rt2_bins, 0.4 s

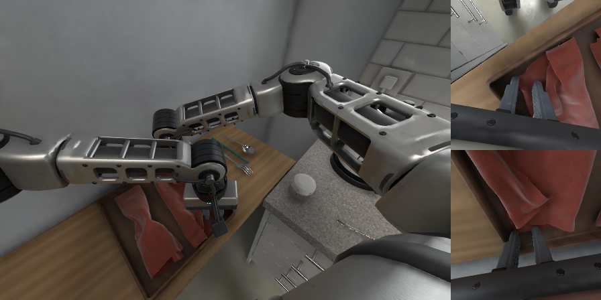R 505 4 21, 30 13 -95, -40 92 0, 21. L 302 -73 18, 0 0 -100, 37 93 0, 22. Base. Head -22 45. Camera 115 -30 444, 66 -27 -71, -37 -93 0

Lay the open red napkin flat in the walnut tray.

0 129 129 125 128 128 128 214 128 129 128 128 128 128 217 128 128 128 128 128
